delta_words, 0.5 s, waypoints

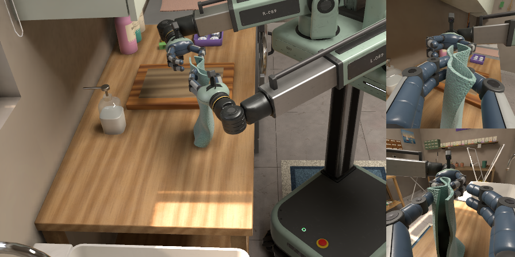R -79 786 1304, 33 -3 -94, -94 0 -33, 48, tips 0 -33 145, 12 31 147, -12 32 147. L -54 797 1245, -36 0 93, 93 0 36, 3, tips 0 12 146, 12 -7 148, -12 -8 147. Camera 1051, -6 62 78, 100 9 0

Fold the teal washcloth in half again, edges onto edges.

R left 1 down 1 away 8 tipaway 0 open 10t500495500i500506500m500505500 L right 0 close 3t500488495i500509496m500509496
